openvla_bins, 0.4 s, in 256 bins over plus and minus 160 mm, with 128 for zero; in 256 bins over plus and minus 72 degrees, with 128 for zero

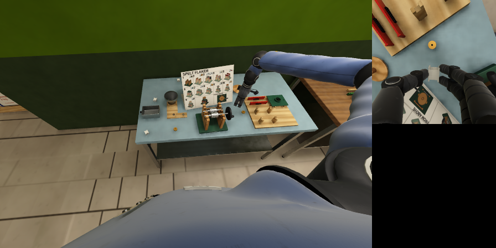R 406 -168 1052, 5 47 88, -50 78 -39, 21, tips 0 -23 176, 15 20 178, -15 21 178. Base. Camera 899, 0 -54 -84

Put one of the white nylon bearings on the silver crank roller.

115 108 81 128 137 142 11 128 128 128 128 128 128 128 128 128 128 128 128
